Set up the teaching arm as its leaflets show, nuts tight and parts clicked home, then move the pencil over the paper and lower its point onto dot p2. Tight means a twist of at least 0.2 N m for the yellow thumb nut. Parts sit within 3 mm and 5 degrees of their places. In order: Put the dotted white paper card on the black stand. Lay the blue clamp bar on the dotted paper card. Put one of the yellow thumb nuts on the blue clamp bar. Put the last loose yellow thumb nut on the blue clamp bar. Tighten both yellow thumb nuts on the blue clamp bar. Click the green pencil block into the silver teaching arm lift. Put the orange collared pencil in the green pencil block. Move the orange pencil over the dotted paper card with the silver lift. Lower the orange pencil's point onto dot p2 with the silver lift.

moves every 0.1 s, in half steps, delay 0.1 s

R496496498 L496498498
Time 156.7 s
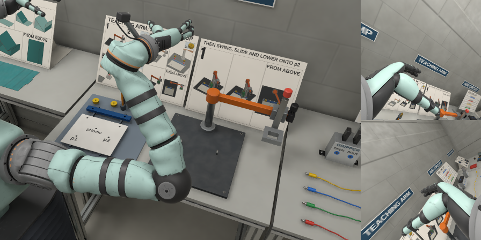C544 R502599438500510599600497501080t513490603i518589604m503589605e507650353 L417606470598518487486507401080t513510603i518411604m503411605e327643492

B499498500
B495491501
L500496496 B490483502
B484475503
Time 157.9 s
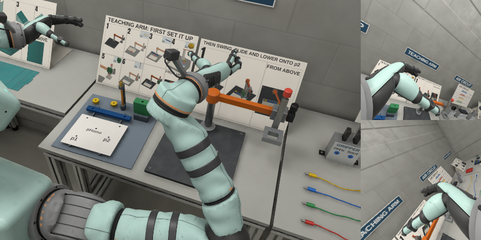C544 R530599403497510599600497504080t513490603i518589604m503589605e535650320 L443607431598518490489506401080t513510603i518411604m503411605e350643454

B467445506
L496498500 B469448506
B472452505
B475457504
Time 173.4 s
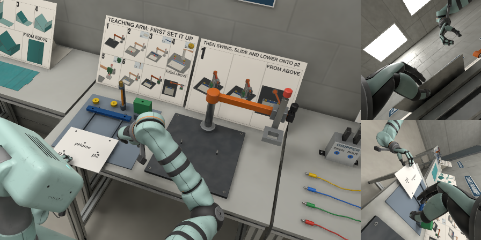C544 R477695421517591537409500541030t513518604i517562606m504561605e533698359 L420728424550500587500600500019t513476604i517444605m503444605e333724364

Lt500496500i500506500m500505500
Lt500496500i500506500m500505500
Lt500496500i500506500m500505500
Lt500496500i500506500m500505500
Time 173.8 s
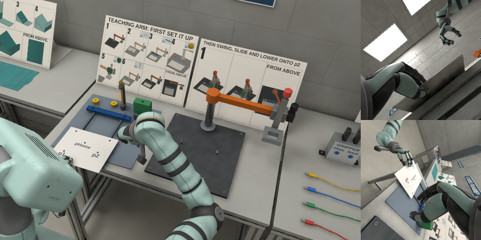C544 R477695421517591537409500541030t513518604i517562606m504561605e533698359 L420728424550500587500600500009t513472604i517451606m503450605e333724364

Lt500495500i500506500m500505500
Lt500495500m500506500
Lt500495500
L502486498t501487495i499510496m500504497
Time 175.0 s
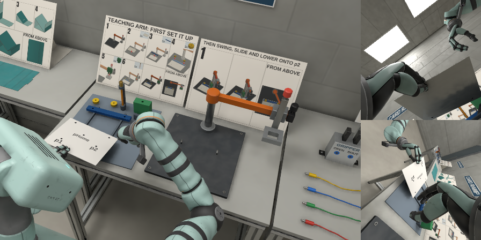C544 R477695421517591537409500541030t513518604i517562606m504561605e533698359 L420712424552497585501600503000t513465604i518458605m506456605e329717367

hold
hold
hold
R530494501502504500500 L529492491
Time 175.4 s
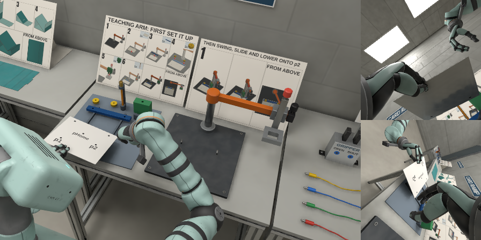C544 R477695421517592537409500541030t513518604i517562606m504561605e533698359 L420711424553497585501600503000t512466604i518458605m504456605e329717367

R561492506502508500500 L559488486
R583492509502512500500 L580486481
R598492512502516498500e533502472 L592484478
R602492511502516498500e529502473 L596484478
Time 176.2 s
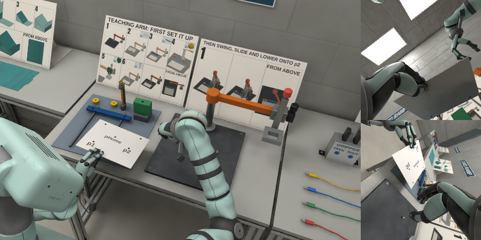C544 R511693425524590535417500556030t513518604i517562606m504561605e545698348 L452707418552496585502600503000t512466604i518458605m504456605e356732374

R597510522502510498500 L597492486e594512516
R593518524502506500500 L597494490e596504516
R592524528 L598498494
R590528531502502498500 L598500498
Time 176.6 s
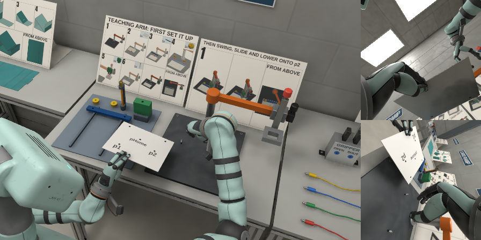C544 R533696430526590534421499561030t513518604i517562606m504561605e548698345 L475706415552496585502600504000t512466604i518458605m504456605e377736376

R584528529 L597502500
R567522523 L597504502
R546516515 L597504502t507468481m501513492
R523506508 L595504502e597460504
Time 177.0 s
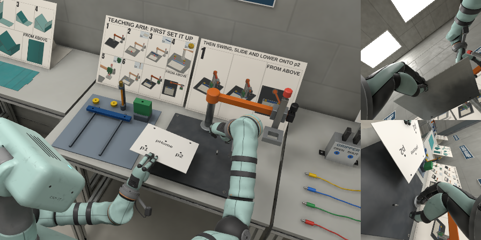C544 R552703437526590534421499562030t513518604i517562606m504561605e548696347 L497707415553496585502600504000t512466604i518458605m504456605e400734376

L591504500e596446512
L572502500e581446509
L553504502e561456502
L526518501496502502500e536474498
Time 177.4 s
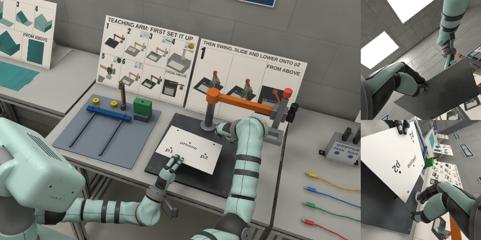C544 R556704438527590535421500562030t513518604i517562606m504561605e548695347 L517708415553496585502600504000t513466604i518458605m503457605e420724376

L504534498494502503500e514490499
L496536498492500505500e508496499
L496534498490498505500e506496497
L498528496489498507500e504498498
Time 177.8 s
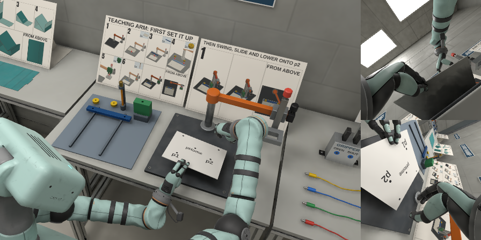C544 R555704438527590535422500562030t513518604i517562606m504561605e548695347 L521715415553500585500600501000t513466604i518458605m503457605e424720376

L498522496489498507500e498502500
L498510496492500505500e498502502
L498500498496500502500
hold
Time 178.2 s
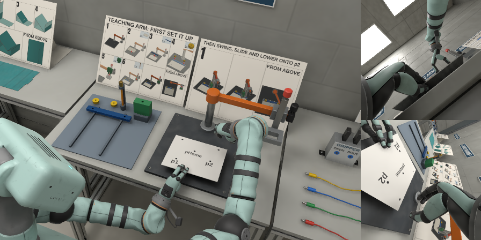C544 R555704438527590535422500562030t513518604i517562606m504561605e548695347 L521721415552508585495600494000t514466604i518458605m503458605e424721376

hold
hold
hold
R496496498 L494496501
R494494501
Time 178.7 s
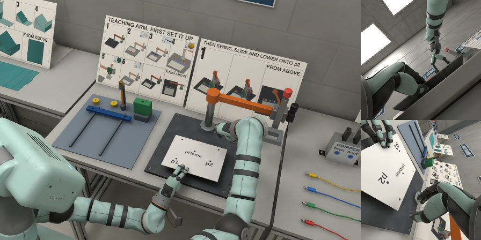C544 R555704438527590535422500562030t513518604i517562606m504561605e548695347 L521721415552509585495600493000t514466604i518458605m503458605e424721376

L494496501
Lt506467480m501511494
hold
hold
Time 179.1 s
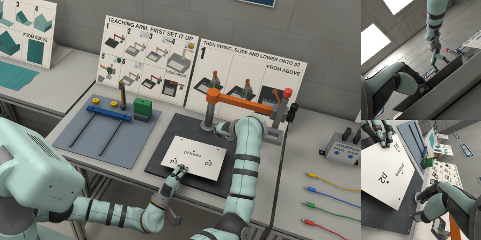C544 R555704438527590535421500562030t513518604i517562606m504561605e548695348 L520721415552509585495600493000t514466604i518458605m504458605e423721376

L496496500500502500500
L492496501500504500500
Le497494510
hold
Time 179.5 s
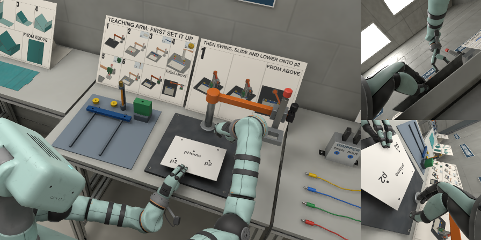C544 R555704438527590535421500562030t513518604i517562606m504561605e548695348 L519721415554509584495600493000t514466604i518458605m505458605e422721377

hold
hold
hold
hold
hold
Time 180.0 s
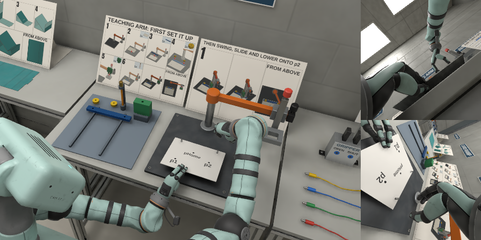C544 R555704438527590535421500562030t513518604i517562606m504561605e548695348 L520721416553509584495600493000t514466604i518458605m505458605e422721378

hold
hold
L498496496
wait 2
R498496496 L498500498494500503500
L498504498489500507500e495496511
L498504498487500509500
L498504498487500507500t503473487i497519491m499509495e495494513
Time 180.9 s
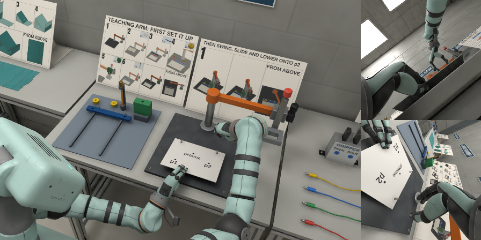C544 R555704438527590535422500562030t513518604i517562606m504561605e548695347 L520722416553515583491599488000t514466604i518458605m505458605e422720379

L498502500485502508500t501490497i499507498m499503499
L500498502483502510500t500501500i500499500m500499500e496486521
L500496504485500510500m500498500
L500498504487500509500t500500499i500497501m501497500e501486514
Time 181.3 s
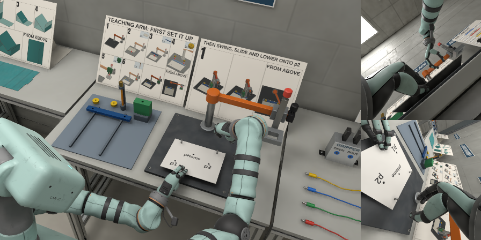C544 R555704438527590535422500562030t513518604i517562606m504561605e548695347 L520723416552528580484596476000t514470605i518459605m505458605e420719383

L500498502t501500499i500496501m501497500
L498496500t500503499i500489501m500494500
L493496487t500505500i500487500m499493501e500498502
L489494471t499505500i500486500m499494501e498502500
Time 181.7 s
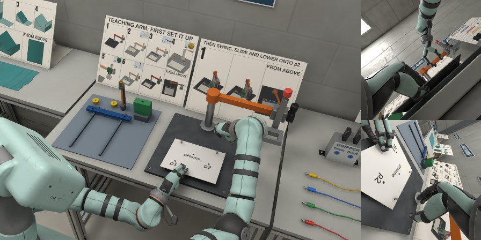C544 R555704438527590535422500562030t513518604i517562606m504561605e548695347 L520724416551534579481594472006t514472604i518454606m506453605e420717384

L486494465t499503500i500495499m498496500e495510494
L486494463t499501500i500501499e493514493
L486496465t499499500e495512492
L487496471t500498500
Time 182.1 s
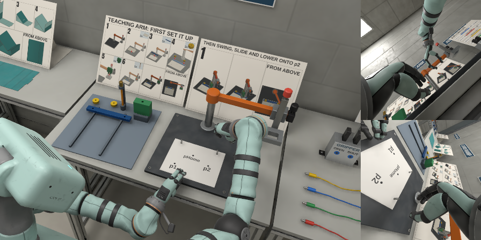C544 R555704438527590535421500562030t513518604i517562606m504561605e548695347 L517723408551534579481594472016t513476604i518446605m504448605e418719384

L492496485t500498500i500501500
hold
L498496498
hold
R497496494t500499500m500501500 L494492499t500503500i500497500m500496500
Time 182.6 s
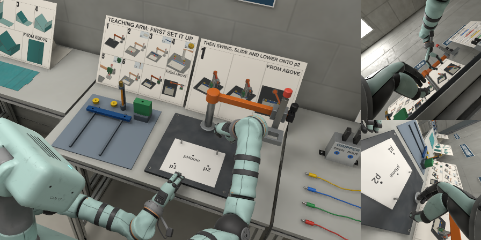C544 R555704438527590535422500562030t513518604i517562606m504561605e548695347 L516723405551534579481594472013t513474604i518448605m504448605e417721383

R501496468 L481474492498500500500t500506500i500494500m500494500
R505498437500502500500t500498500i500502500m500502500e519528454 L463456490494502501500t500503500i500497500m500497500
R511500412500504500500m500502500e527534433 L436456501486508498500t500507500i500493500m500494500
R513500398t500497500m500502500e533530418 L411462514477512494500t500503500i500498500m500498500
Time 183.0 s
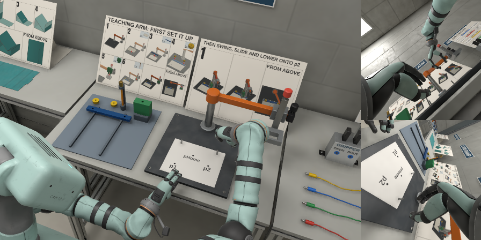C544 R556704431527590535422500563032t513517604i517562606m504562605e550698342 L512719404552536578480593470021t513478605i518444605m504444605e413721385

R513500394498502500500i500502500m500502500e535524410 L398468521471516495500t500507500i500494500m500493500
R513500394498504500500m500502500e530518408 L396472525469516495500t500502500i500499500m500498500
R515502394t500498500i500502500m500502500e524514405 L398476527469514495500t500506500i500494500m500494500e385482532
R515502392498502500500t500498500i500502500m500502500e518508404 L400478527468512497500t500502500i500498500m500498500e386470526
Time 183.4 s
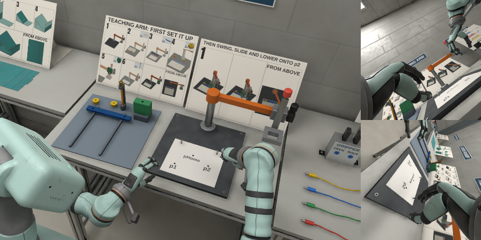C544 R559704409529589534424500565037t513514604i517564606m504564605e558704321 L492712408561549562479586453031t513483605i518439605m504438605e390721395

R515500392498504500500t500497500i500502500m500502500e512506404 L407484530468510501500t500505500i500495500m500495500e391464520
R513500396i500502500m500502500e504504409 L413492537466506504500t500502500i500498500m500498500e399456517
R509500417496502500500e500502428 L424500546466502506500t500503500i500497500m500497500e413448515
R508500439 L433506553467500508500i500498500e423440514
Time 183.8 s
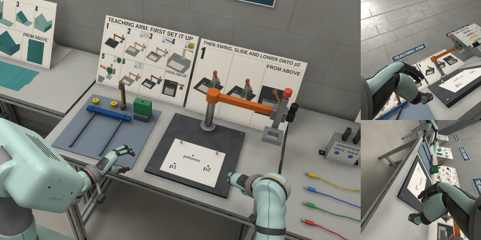C544 R562705385530589534425499567042t513512604i517566606m504567605e560707299 L472710414565563543474571435039t512487605i518435605m504434605e366713399

R505500467 L433508553465498512500t500502500i500498500
L431504550465498514500
L428502540467496514500
L427500530469494515500e441420498
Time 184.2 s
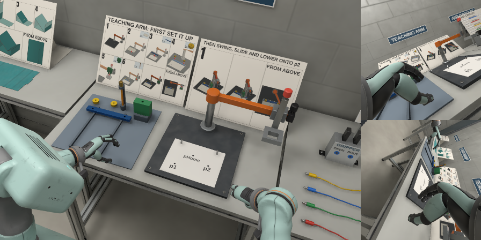C544 R563706378529590533426500567043t513511604i517567606m504567605e559707292 L457712426559577524469550419043t512488605i518433605m504433605e349699402

L426500522469494515500e447416494
L425500516467494516500
L427502514468494518500
L431504513470494517500
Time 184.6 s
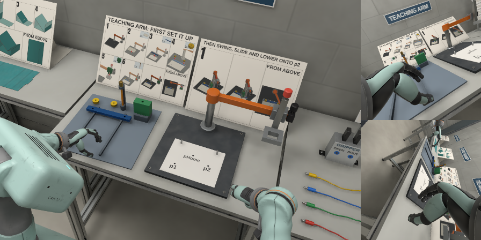C544 R563706377530590532426500567043t513511604i517567606m504567605e559707292 L440714431549587507468525408043t512489605i518433605m504433605e337682400

L439506517473496515500
L454504519477496511500
L473500511487498505500
L490498503496500502500
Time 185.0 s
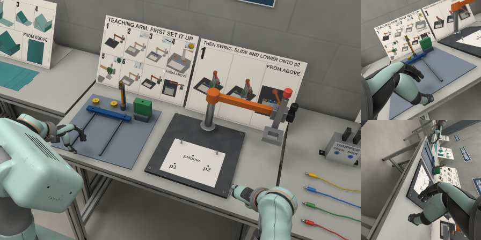C544 R563706377530590532426500567043t513511604i517567606m504567605e559707292 L427715434540591490471502404043t512489605i518433605m504433605e331670396

hold
hold
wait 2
L500498498
R500498496 L502498498
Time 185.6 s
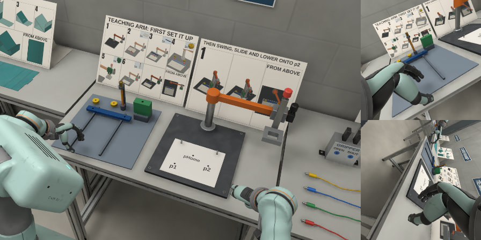C544 R563706378530590532426500567043t513511604i517567606m504567605e559707292 L426715435539591488471500404043t512489605i518433605m504433605e330670396

hold
hold
hold
B503500500
B512500500
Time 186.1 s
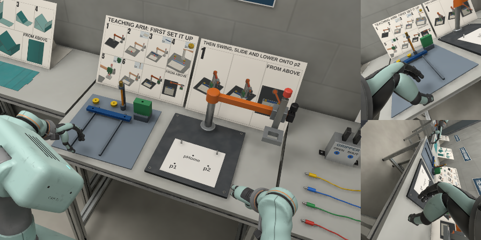C544 R564706377530590532426500567043t513511604i517567606m504567605e559707292 L426716435539591488471500404043t512489605i518433605m504433605e331670396

B525499500
B537499500
B547499500
B554499500
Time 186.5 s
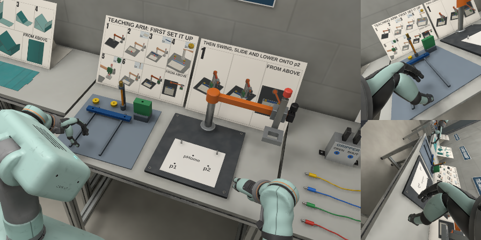C544 R567705386530590533426500567043t513511604i517567606m504567605e563707301 L430715443539591489471501404043t512489605i518433605m504433605e334670406

B557499500
B557499499
B553499499
B547499500
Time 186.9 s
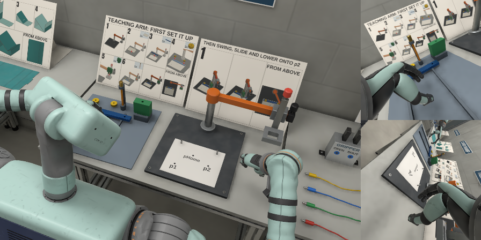C544 R576706410530590532426501567043t513511604i517567606m504567605e572707324 L439716468539591488470500404043t512489605i518433605m504433605e343670429

B537499500
R497494494 B526499500
B513500500
hold
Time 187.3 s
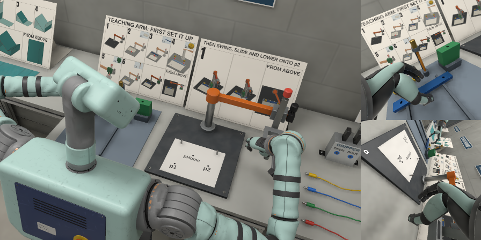C544 R582706426529590532426501567043t513511604i517567606m504567605e578707339 L445716483539591488470500404043t512489605i518433605m504433605e349669444

hold
hold
hold
hold
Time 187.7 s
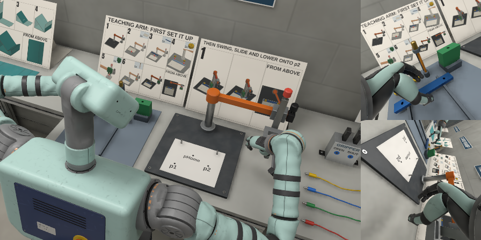C544 R582705425530590532426500567043t513511604i517567606m504567605e578707340 L445715483539591489470501404043t512489605i518433605m504433605e349670445

hold
hold
L493518509
L492540521
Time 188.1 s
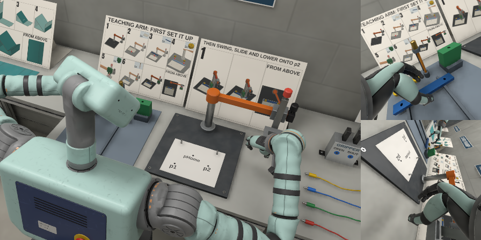C544 R582706426530590532426500567043t513511604i517567606m504567605e578707340 L445716484539591488470500404043t512489605i518433605m504433605e349670445

L494544517
L497538506
L498520500
L498504498
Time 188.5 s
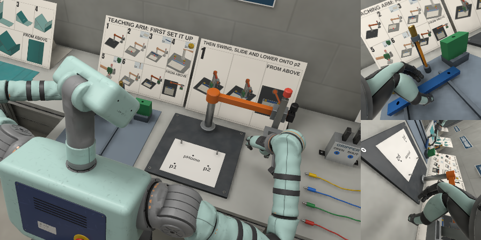C544 R582706426530590532426500567043t513511604i517567606m504567605e578707340 L444725487539591488470500404043t512489605i518433605m504433605e350675445

hold
hold
Lt500497500i500503500m500502500
Lt500494500i500505500m500505500
hold
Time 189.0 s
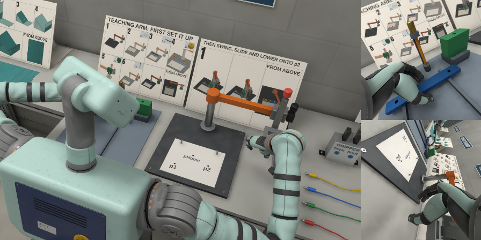C544 R582706426530590532426500567043t513511604i517567606m504567605e578707340 L444726487539591488470500404043t512488605i518433605m504433605e350676445

Lt500495500i500505500m500505500
Lt500496500i500505500m500504500
Lt500496500i500505500m500504500
Lt500496500i500505500m500504500
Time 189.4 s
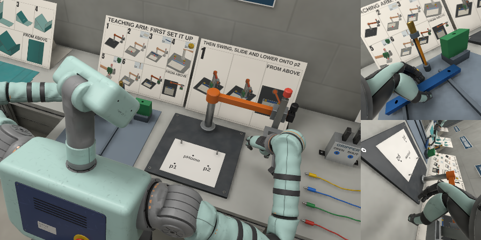C544 R582706426530590532426500567043t513511604i517567606m504567605e578707340 L444726487539591488470500404031t512482605i518439605m504439605e350676445

Lt500496500i500505500m500504500
Lt500495500i500505500m500504500
Lt500495500i500505500m500504500
Lt500500499i500505500m500504500
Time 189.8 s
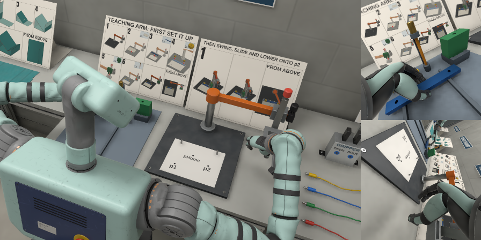C544 R582706426530590532426500567043t513511604i517567606m504567605e578707340 L444726487539591488470500404021t513478605i518445605m504444605e350676445

Lt500501500i500500499m500504501
Lt500495499i500503499m499500500
Lt501487497i499506498m500501499
Lt502481495i499510498m500502498
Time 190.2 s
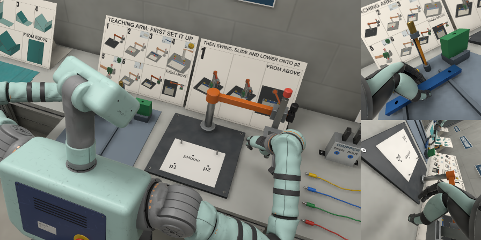C544 R582706426530590532426500567043t513511604i517567606m504567605e578707340 L444726487539591488470500404019t512478605i518447605m503446606e350676445

Lt502481495i499511497m500505498
L500494496t502483495m500505498
L499476490i500512496
L498456484
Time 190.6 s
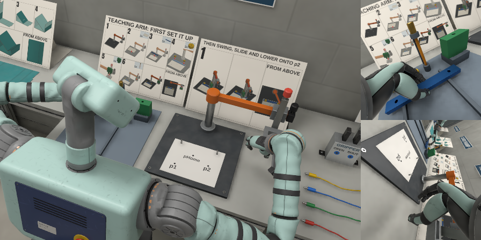C544 R582706426530590532426500567043t513511604i517567606m504567605e578707340 L444725487539591488470500404017t512476605i517446606m503446605e350676445

L499454474
L501464468
L500478478
hold
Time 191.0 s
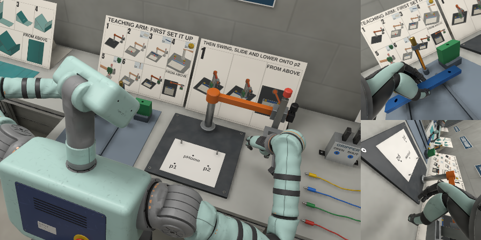C544 R582706426530590532426500567043t513511604i517567606m504567605e578707340 L444717482539591489471501404017t512476605i518447606m503446605e348670444

hold
hold
hold
hold
L525494489500500498500
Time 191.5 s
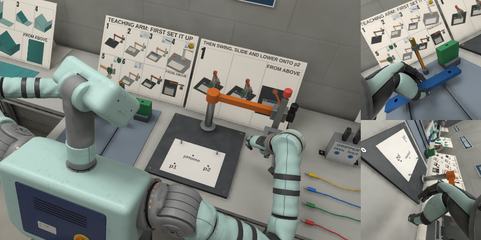C544 R582706426530590532426500567043t513511604i517567606m504567605e578707340 L444717481539591488470500404017t512476605i518447606m503446605e348670444

L554494478
L573494472500500498500
L585492469500502496500
L591492464500502496500
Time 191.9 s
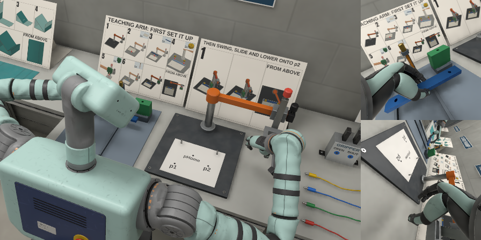C544 R582706426530590532426501567043t513511604i517567606m504567605e578707340 L454716478540591488470500404017t512476605i518447606m503446605e355675450

L590492462
L590494462500502498500
L591496464
L591498464e601516525
